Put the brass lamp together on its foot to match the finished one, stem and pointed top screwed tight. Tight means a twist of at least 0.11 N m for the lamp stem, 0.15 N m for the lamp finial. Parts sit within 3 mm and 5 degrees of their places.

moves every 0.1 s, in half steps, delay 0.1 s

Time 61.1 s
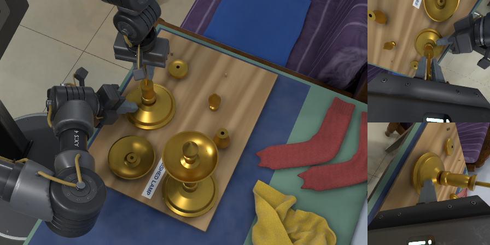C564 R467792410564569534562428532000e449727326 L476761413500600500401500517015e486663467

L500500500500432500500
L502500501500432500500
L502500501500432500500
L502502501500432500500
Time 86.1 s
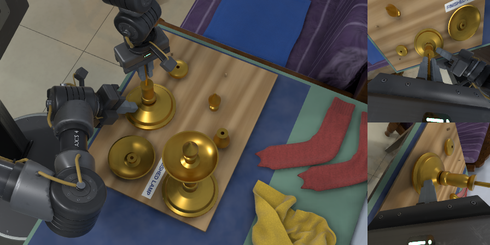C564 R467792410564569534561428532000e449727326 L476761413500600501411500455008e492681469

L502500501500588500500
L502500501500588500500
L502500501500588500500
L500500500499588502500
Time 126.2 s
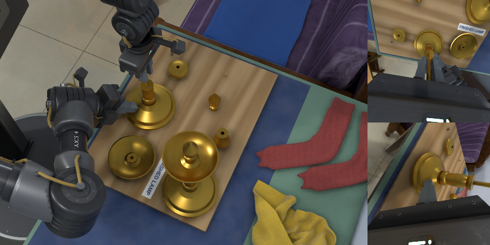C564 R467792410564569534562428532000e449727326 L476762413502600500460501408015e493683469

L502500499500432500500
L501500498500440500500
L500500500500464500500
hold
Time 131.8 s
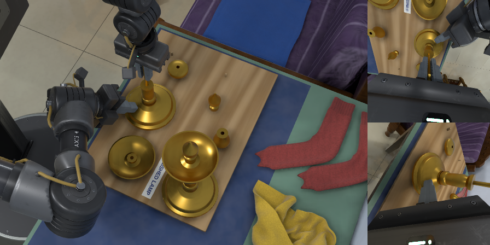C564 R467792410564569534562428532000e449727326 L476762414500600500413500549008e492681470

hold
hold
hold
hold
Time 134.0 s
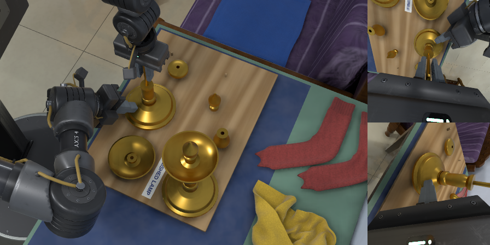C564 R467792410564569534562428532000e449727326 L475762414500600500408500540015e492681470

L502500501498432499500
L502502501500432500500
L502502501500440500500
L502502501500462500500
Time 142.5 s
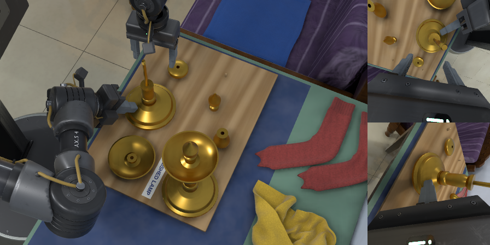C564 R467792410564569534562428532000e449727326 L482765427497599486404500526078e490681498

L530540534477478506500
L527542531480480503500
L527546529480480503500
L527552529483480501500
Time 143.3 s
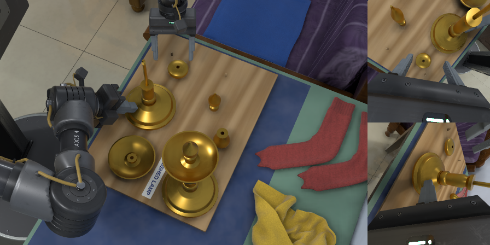C564 R467792410564569534562428532000e449727326 L492782438499592462400499500078e483700523

L507528504
L504514501498496499500
hold
hold
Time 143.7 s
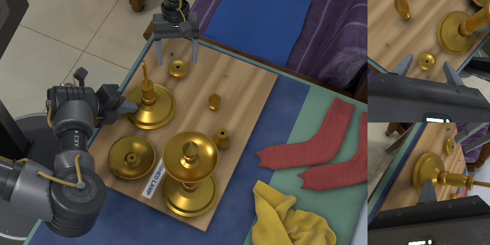C564 R467792410564569534562428532000e449727326 L494788439502591458400500494078e481705526

hold
L502508501500500500493
L504518501
L504528501
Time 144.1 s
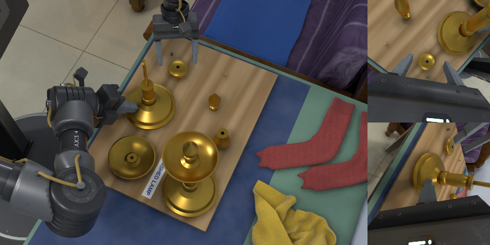C564 R467792410564569534562428532000e449727326 L494789440502591458400500494078e481705526

L502532501
L502534501
L502534501
L501530502
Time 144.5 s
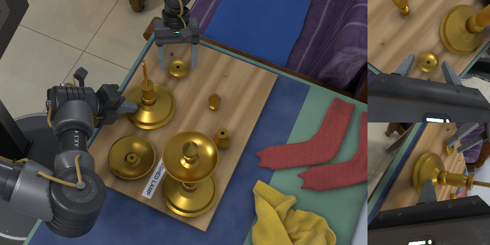C564 R467792410564569534562428532000e449727326 L494796440502591458400500494071e481709525

L501524502
hold
hold
hold
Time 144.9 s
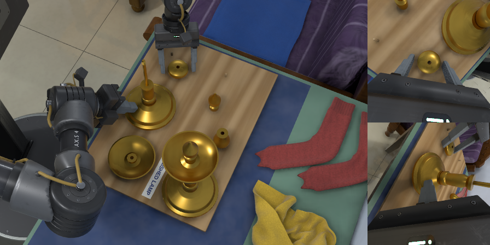C564 R467792410564569534562428532000e449727326 L494799440502591458400500494071e481711525

L501502498500500500460
L500502500500500500460
L500502500500500500460
L502502501500500500460
L502502499500500500490
L502502499500500500490
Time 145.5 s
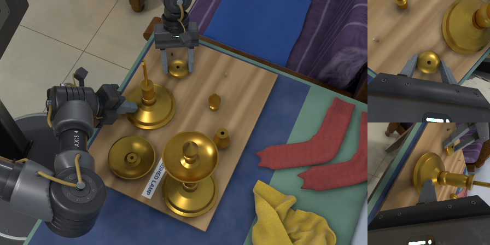C564 R467792410564569534562428532000e449727326 L494799440502591458400500494055e481711525

L502502499500500500490
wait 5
L502498501
L500490500
L500478500
L498466499
L500454500
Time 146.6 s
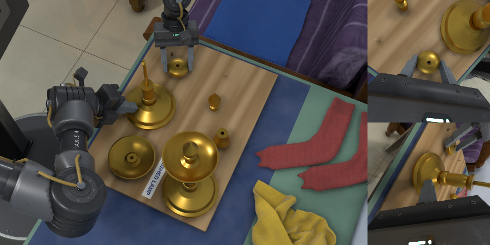C564 R467792410564569534562428532000e449727326 L494797440503591458400500494055e481710525

L500444500
L502432499
L501426498e498452506
L501424496
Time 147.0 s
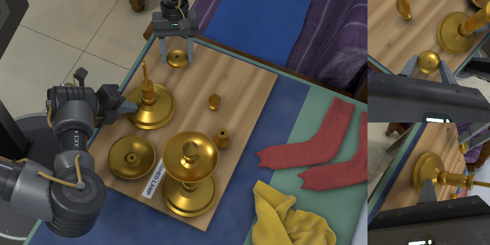C564 R467792410564569534562428532000e449727326 L494783440503591458400500494055e481702527

L498422493
L496424493
L494426492
L492430491
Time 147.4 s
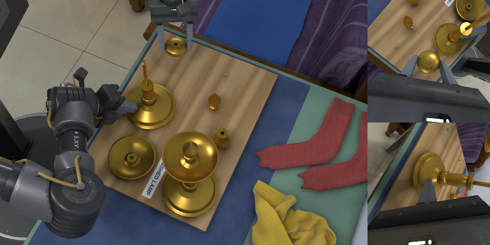C564 R467792410564569534562428532000e448727326 L493768439503591458400500494055e480694527

L491434489e498456493
L490438483
L492440479
R500510500 L487444471
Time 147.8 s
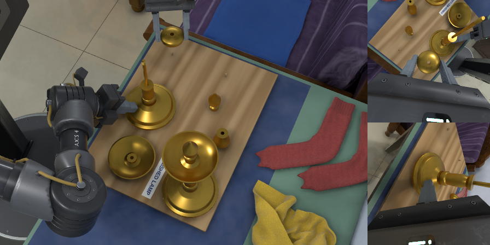C564 R467792410564569534562428532000e449727326 L491757437503591458400500494055e480687526

L483450466
L477452458
L474452453
L468456451
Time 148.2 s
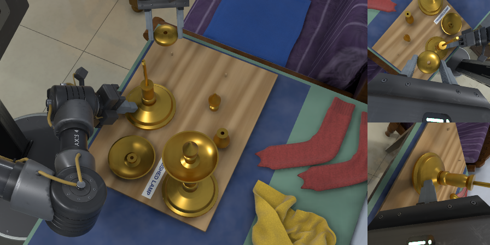C564 R467792410564570533562428532000e449727327 L487747429503591458400500494055e482681521

L466462453e511460455
R501512498 L466474453
L468486453
L473498457
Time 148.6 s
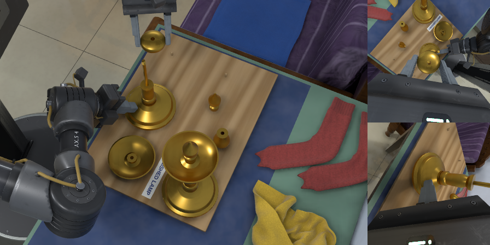C564 R467792410564569534562428532000e448727326 L479741419503591458400500494055e485672508

L478504462
L485506473
L490504483
L496502493
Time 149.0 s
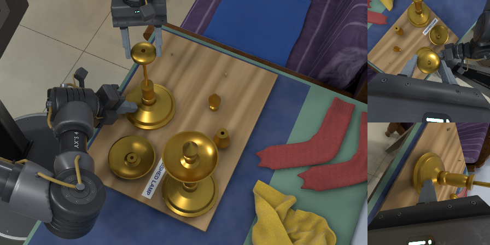C564 R467792410564569534562428532000e448727326 L476741413503591458400500494055e487672502

hold
hold
hold
L502502501
L502504501
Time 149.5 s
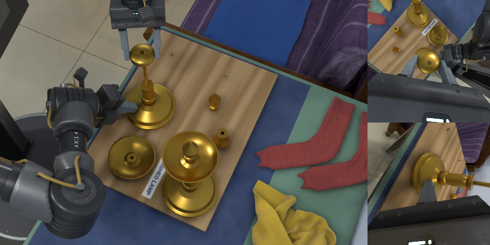C564 R467792410564569534562428532000e448727326 L475742413503591458400500494055e487672501

L502506501
L502506499
hold
hold
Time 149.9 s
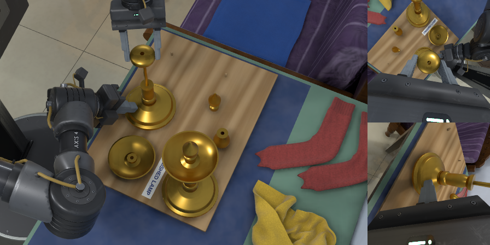C564 R467792410564569534562428532000e448727326 L475743413502591458400500494055e488673501

hold
hold
hold
L504500499
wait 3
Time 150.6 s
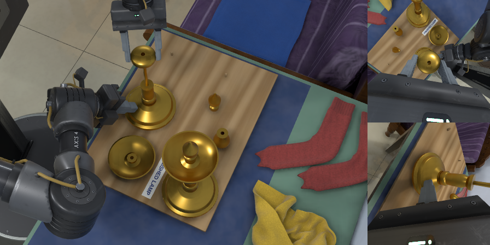C564 R467792410564569534562428532000e448727326 L476743413503591458400500494055e488673501

L500502500
L500504500
L500506500
L502504499
L502504499
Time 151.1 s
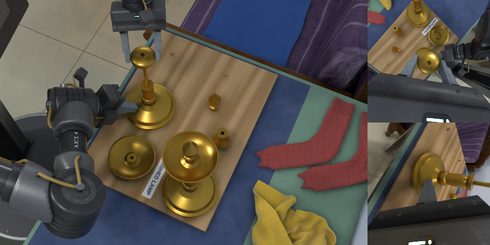C564 R467792410564569534562428532000e448727326 L476744413503591458400500494055e488673501

L502506499
L502508499
L501510498
L501510498
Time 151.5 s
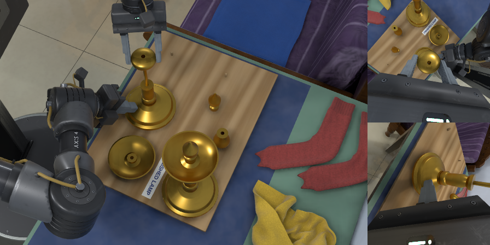C564 R467792410564569534562428532000e448727326 L476745412503591458400500494055e488675500

L500510500
L500510500
L500512500
L500512500
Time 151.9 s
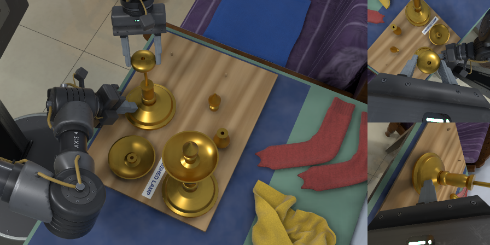C564 R467792410564569534562428532000e448727326 L476747413503591458400500494055e489676500

L501512498e502504501
L501500498
hold
hold
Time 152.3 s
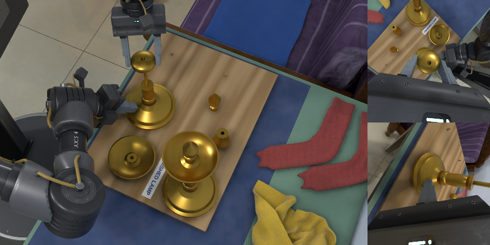C564 R467792410564569534562428532000e448727326 L475748413503591458400500494055e489676500

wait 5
L500502500
L502506501
L502508501
L502512501
L502500501
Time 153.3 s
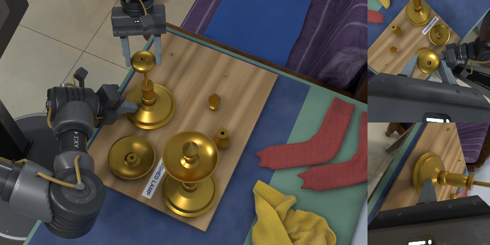C564 R467792410564569534562428532000e448727326 L476748412503591458400500494055e489676500

hold
L502500499
hold
hold
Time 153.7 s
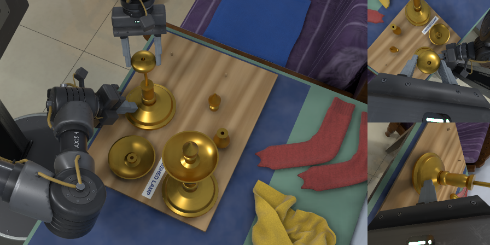C564 R467792410564569534562428532000e448727326 L476748412503591458400500494055e489676500

hold
hold
L502498501
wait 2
L502500501
L502502501
hold
L503502503
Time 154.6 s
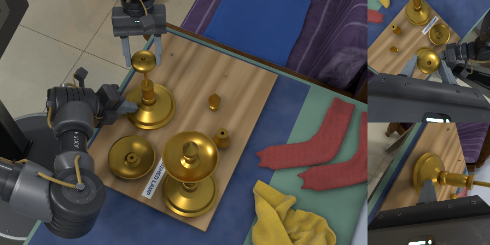C564 R467792410564569534562428532000e448727326 L476748413503591458400500494055e489676500

L503504503
L501506502
L501508502
L501510502
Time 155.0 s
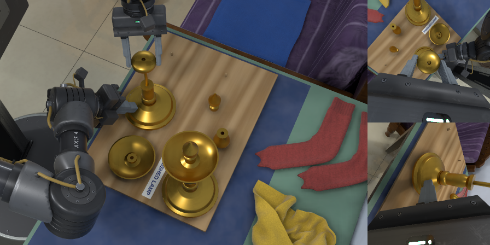C564 R467792410564569534562428532000e448727326 L476749413503591458400500494055e489677501

L502512501
L502512501
L502512501
L502512501
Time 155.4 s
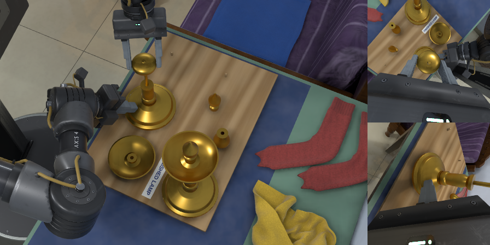C564 R467792410564569534562428532000e448727326 L476751413503591458400500494055e489679500

L502514501
L502512501
L502512501
L502512501
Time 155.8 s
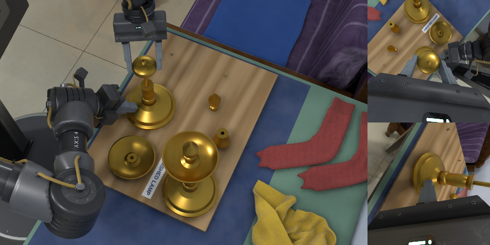C564 R467792410564569534562428532000e448727326 L476754413503591458400500494055e490681500

L502512501
L502512501
L502512501
L502512501
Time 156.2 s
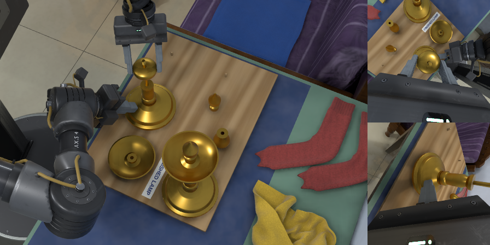C564 R467792410564569534562428532000e448727326 L476756413503591458400500494055e490683500

L502512501
L502514499
L502514499
L502514499
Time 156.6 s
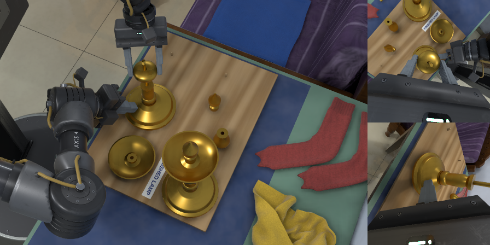C564 R467792410564569534562428532000e448727326 L476759413503591458400500494055e491684500

L500512500
L500512500
L500510500
L502510499
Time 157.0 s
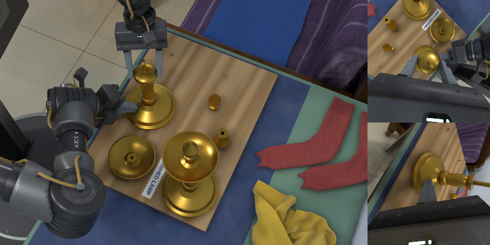C564 R467792410564569534562428532000e448727326 L476761413503591458400500494055e491686499

L502510499
L502512501
L502512501
L502512501
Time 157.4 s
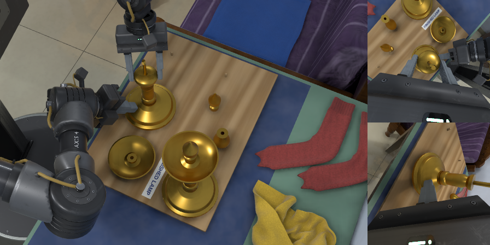C564 R467792410564569534562428532000e448727326 L476763413503591458400500494055e491688499

L502512501
L502512501
L502512501
L502512501
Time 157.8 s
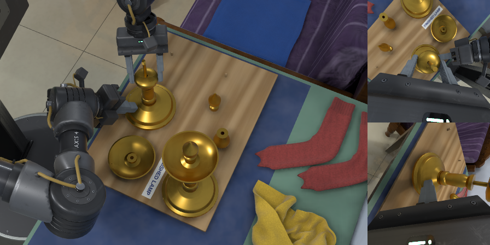C564 R467792410564569534562428532000e448727326 L476766413503591458400500494055e492690499

L502512501
L502510501
L502508501
L500506500
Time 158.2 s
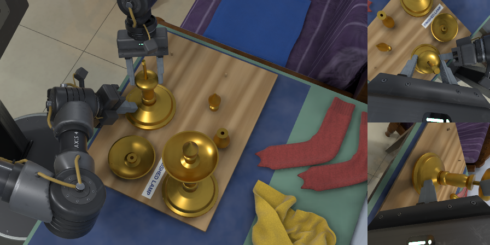C564 R467792410564569534562428532000e448727326 L476768413502591458400500494055e492692499

L500506500
L501506498
L502504499
L502504499
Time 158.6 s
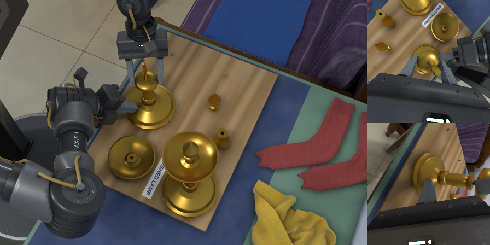C564 R467792410564569534562428532000e448727326 L476769413503591458400500494055e492693499

L502504501
L502504501
L500504500e500498500
L500504500
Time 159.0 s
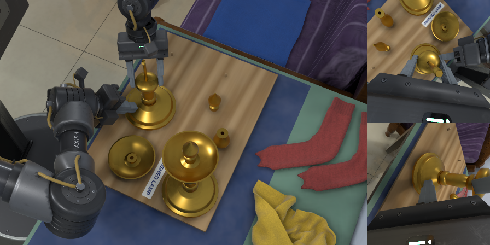C564 R467792410564569534562428532000e448727326 L476770413503591458400500494055e492694499

hold
L502502501
hold
hold
L502502499500500500517
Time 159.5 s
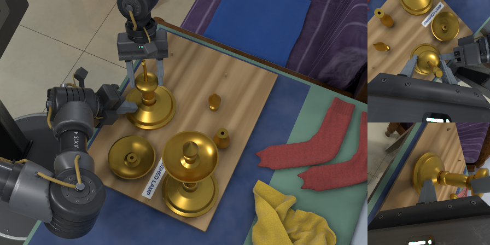C564 R467792410564569534562428532000e448727326 L476771413503591458400500494055e492694499

hold
hold
hold
hold
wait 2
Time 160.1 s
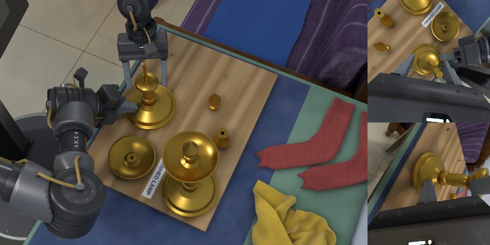C564 R467792410564569534562428532000e448727326 L476771413503591458400500494072e492694499

hold
L503500503
L504498509
L505496518
L503494526502498501500
L501490534502496501500
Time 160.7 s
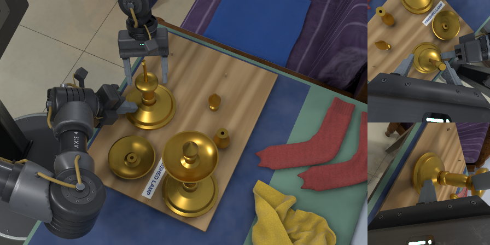C564 R467792410564569534562428532000e448727326 L476770416503591458400500494072e491694502

L500488537502494501500
L506486537502492501500
L512486531504488501500
L519484522506484502500
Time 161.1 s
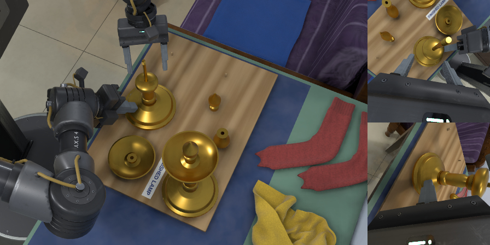C564 R467792410564569534562428532000e448727326 L477767423505591460401500488072e489691508

L522484517508478502500
L526484518510472503500
L530486519510468503500e499466489
L533488516510464503500
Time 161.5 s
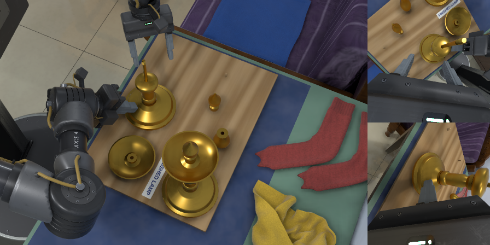C564 R467792410564569534562428532000e448727326 L481764426509593465404500474072e489688508

L535490510509464505500
L537492509509462505500
L538494507511462505500
L536496506509464505500
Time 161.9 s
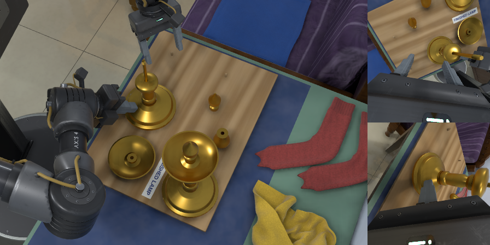C564 R467792410564569534562428532000e448727326 L487762428514595474413499450072e489682505

L534498504507466504500
L533502501507466504500e502476471
L532504497507466506500e500466465
L532504489507468506500
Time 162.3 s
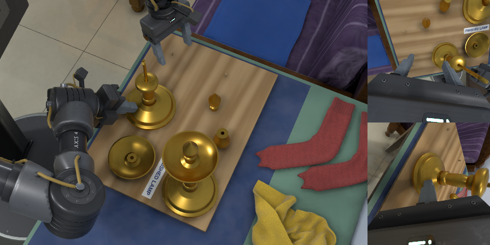C564 R467792410564569534562428532000e448727326 L494762429516597483429500429072e489677498

L532506482505468506492
L531508478505466506500
L533510474505466506500e505490447
L532510470505466506500e501480440
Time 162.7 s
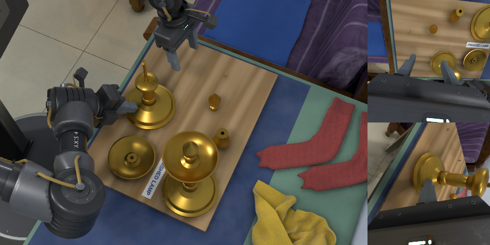C564 R467792410564569534562428532000e448727326 L500763426515598489445499416064e490676492

L533510466505468506500
L533512464504468507500
L534512462502468507500
L532514461503466505500
